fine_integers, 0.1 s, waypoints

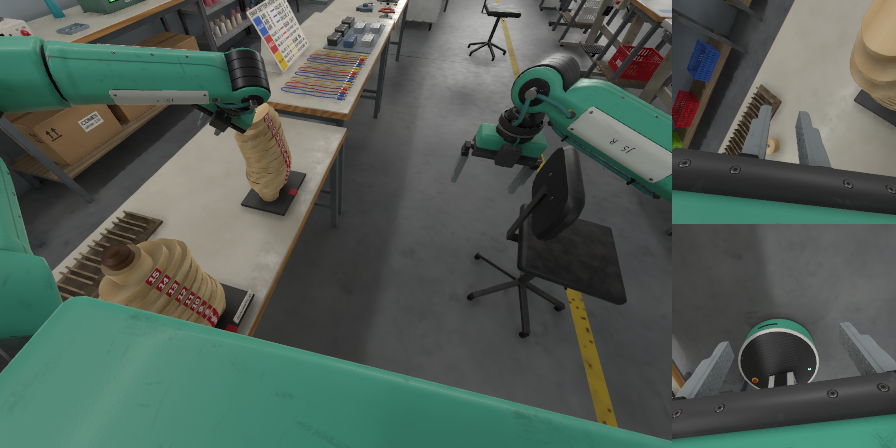R 611 -209 1054, 0 1 -100, -9 -100 -1, 110. L 605 427 1106, 19 73 -66, 29 -68 -67, 26. Base. Camera 129 17 1457, 59 13 -80, 22 -98 0
61079,-20920,105400,-31335,1337,51,11000,60503,42692,110572,-23067,-2449,-3716,2610,0,0,0

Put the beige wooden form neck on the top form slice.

61066,-20916,105406,-31392,1257,126,11000,56263,45890,108261,-23612,-4491,-3712,2610,-2,-3,-9
